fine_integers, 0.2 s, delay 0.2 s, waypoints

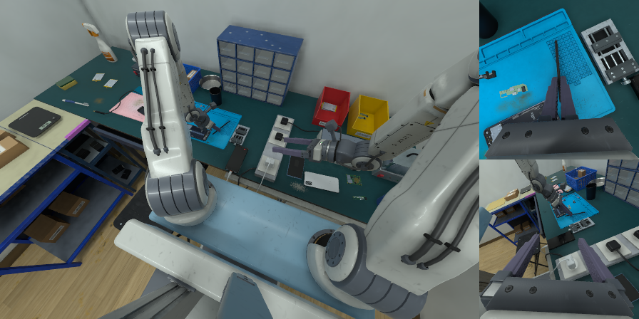R 582 7 218, 13 89 -44, 88 -30 -36, 80. L 702 348 19, 47 -17 -87, -35 -94 0, 5. Camera 221 25 694, 45 18 -87, 38 -93 0
58224,684,21832,-18559,-10385,-8033,8000,70202,34839,1922,29036,-5196,7799,479

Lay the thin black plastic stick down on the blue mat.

58218,682,21841,-18559,-10384,-8032,8000,70280,34863,1883,29034,-5248,7798,1978
